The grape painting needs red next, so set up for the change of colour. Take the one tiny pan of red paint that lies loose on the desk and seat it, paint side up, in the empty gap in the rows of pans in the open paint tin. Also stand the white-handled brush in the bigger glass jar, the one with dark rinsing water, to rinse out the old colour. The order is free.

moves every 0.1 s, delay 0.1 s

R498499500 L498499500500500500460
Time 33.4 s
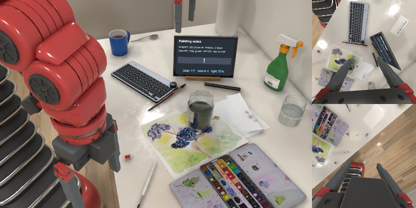C543 R473615322500600500449500414080e428554342 L518629484500600500551500586080e470566480

L497501493499503499460
L494504482497507499460
L489509464495514498460e491516508
L484515448492521497473e488525513
L480520435490526496500e489532511
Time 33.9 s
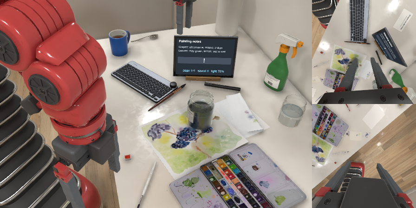C543 R473615322500600500449500414080e428554342 L517631477501600497559502581036e468568481

L477524426488529496500
L476524422487531496500
L475525421486531496500
L476526421486531496500e493529477
Re501499499 L476528422487531496500e493525472
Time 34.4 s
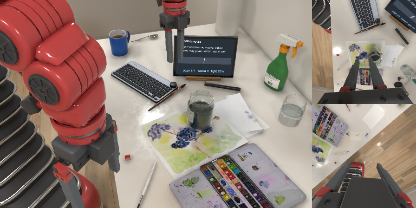C543 R473615322500600500449500414080e428554342 L508641447502598481587507549027e463581481

Re501499499 L476531423487530496500e494524468
L476532425488530496500e496527464
L477533425487530495500e495529459
L477534427488530495500e496528455
L477535429488528495500e496525454
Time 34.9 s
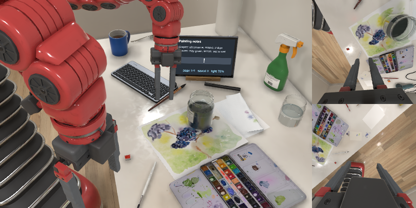C543 R473615322500600500449500414080e428554342 L500654416495594465599508507027e461592468

L478533434489526495500
L481527444491522495500
L486520457493517496500
L490513473496511497500
hold
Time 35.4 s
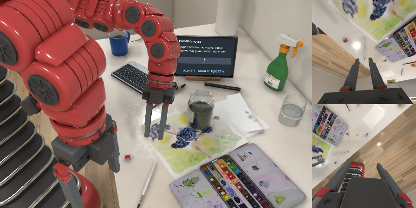C543 R473616322500600500449500414080e428554342 L492666392486589456597502474027e460600451

L497502495
hold
hold
hold
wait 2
L499498501
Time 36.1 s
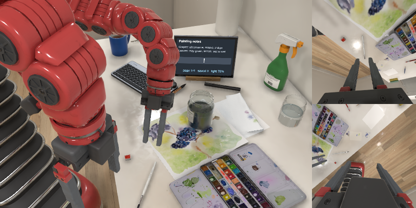C543 R473615322500600500449500414080e428554342 L492668390486588455596500471027e459601448

L499497501
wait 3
L499499501
R499504501e501503498 L499504501e501504498
R499512501e501511498 L499512501e501512498
R499522501e501521498 L499522500e502522497
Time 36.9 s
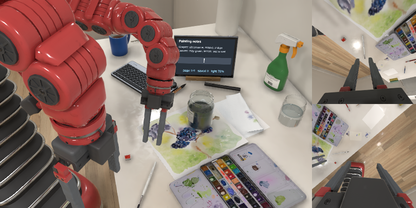C543 R473616322500600500449500414080e428554342 L492668390487588455596500471027e459601448

R499530500e501528498 L499530500e501529496
R499535500e501532499 L499535500e501532495
R499535501e501533499 L499535501e501532496
R498532501e501531499 L499532500e501531496
R498528501e501528499 L499528501e500529497
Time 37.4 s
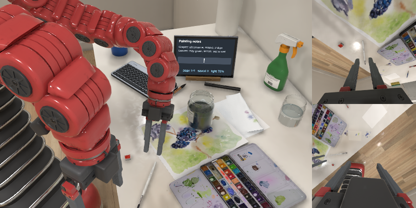C543 R473628322500600500449500414080e428565342 L492680390486588455596500471027e459612448

R498521501e501523498 L499521501e502527499
R499513500 L499513501
hold
L499500500
hold
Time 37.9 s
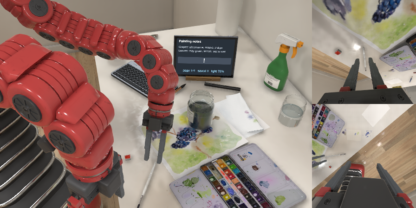C543 R473636322500600500449500414080e428574342 L492688390486588455596500471027e459621448

hold
hold
R499499501 L500508500500501500500
L500516499
L500521499
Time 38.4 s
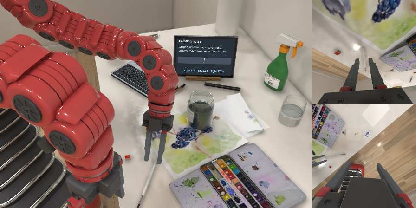C543 R473636322500600500449500414080e428574342 L492689390486588455596500471027e459621448

L499520500
L500514501
L500509501500500499500
L500504501
L500501500
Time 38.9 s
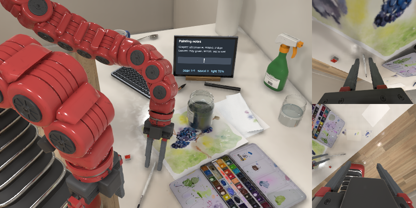C543 R473636322500600500449500414080e428574342 L492697390486588455595500470027e459624445

hold
L500499500500500500473
hold
hold
hold
hold
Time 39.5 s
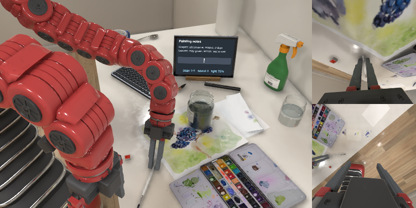C543 R473636322500600500449500414080e428574342 L492697390486588455595500470006e460623444

hold
hold
hold
L499487500
L501474502501501499500
L508459507503504495500
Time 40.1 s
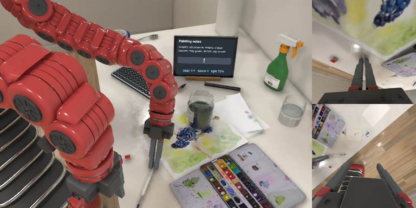C543 R473636322500600500449500414080e428574342 L492695390486588455595500470006e459624445

L517451514506508492500
L527444522510514487500
L536439527514518484500
L542436532517520481500
L546434532518521480500
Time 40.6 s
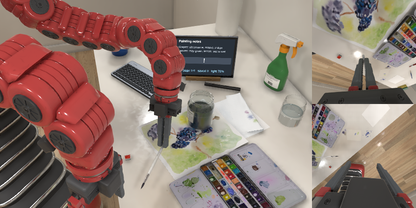C543 R473636322500600500449500414080e428574342 L501675397495594467589489455006e463614448

L549434535519522478500e511449482
L550435537520524477500e507452482
L553436538520525475500e504458485
L554440539521526474500
L554444538521525474500
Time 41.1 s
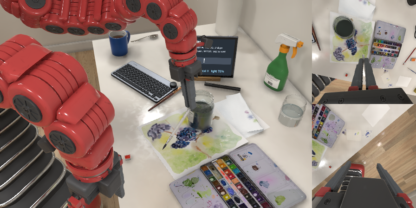C543 R473636322500600500449500414080e428574342 L521649411519598491564480426006e467595443

L552449536520523476500
L542459529517519480500
L531470522512514485500
L518482513507509490500
hold
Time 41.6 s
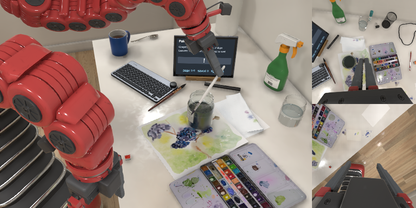C543 R473636322500600500449500414080e428574342 L539632423545589504535486407006e468588442

hold
hold
hold
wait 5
L499498511503503496500e500509511
L500498524507507492500e498517528
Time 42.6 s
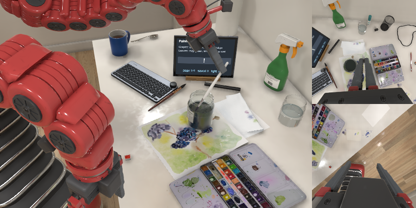C543 R473636322500600500449500414080e428574342 L541630424548588504532487406006e468588444

L502500541511513487500
L502506549513517485500
Re500498498 L500522542510515489500e483532550
L498537527506510496500e486531531
L497548510502505501500e491531508
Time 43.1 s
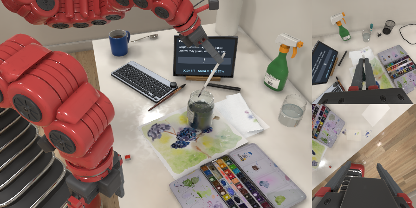C543 R473636322500600500449500414080e428574342 L541633439563578507514498401006e463597462

L497553504500502504500
L497551501499500504500
L496548500499500504500
L495540500499500503500
L495531500500500502500
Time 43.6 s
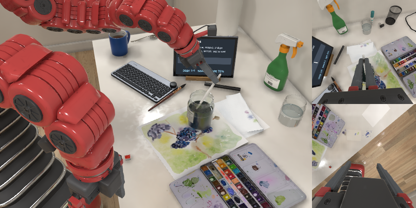C543 R473636322500600500449500414080e428574342 L541654440558581506512498401006e460608463

L495522500500500501500
L496517500
L496511500
hold
hold
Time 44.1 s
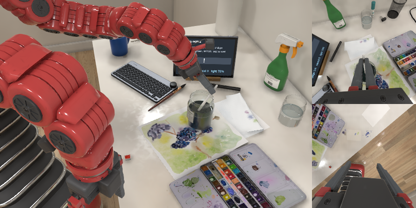C543 R473636322500600500449500414080e428574342 L539664440557582506512499401006e458613463

hold
L499498501500500500528
hold
hold
L499499500
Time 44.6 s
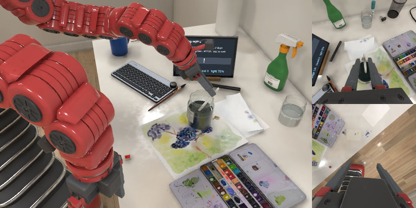C543 R473636322500600500449500414080e428574342 L539664440557582506512499401031e458614463

L499497500
L494489499
L489478499
L485461499
L484447499
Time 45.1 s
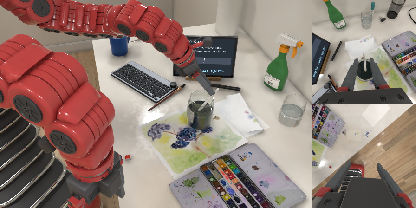C543 R473636322500600500449500414080e428574342 L537660440557582506512499401034e458613464

L486439500
L490438499
L494447500
L496461501
L497476501500500501500
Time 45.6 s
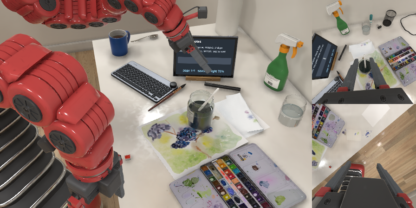C543 R473636322500600500449500414080e428574342 L533638439558582505512498401034e460602467

hold
hold
hold
hold
L491506494499499500500e497502498
L481513487
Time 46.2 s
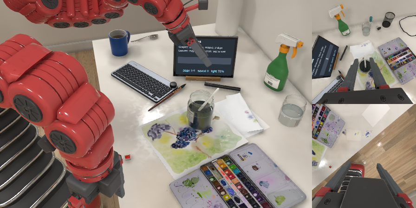C543 R473636322500600500449500414080e428574342 L532633439557582505512498401034e461598467

L467525476498498501500e485512495
L456533468498498501500e480518490
L448540463497497501500
L444545462498497501500
L443547462498496502500e475527478
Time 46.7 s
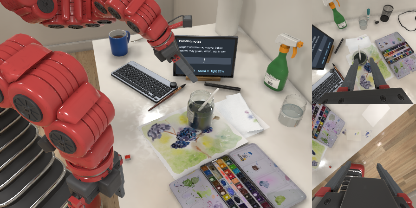C543 R473636322500600500449500414080e428574342 L520643430557582505514496401034e455603465

L442550463500496502500e475524476
L442550464501496502500e474525473
L442551466
L442551467502497502500
L442551469502497502500
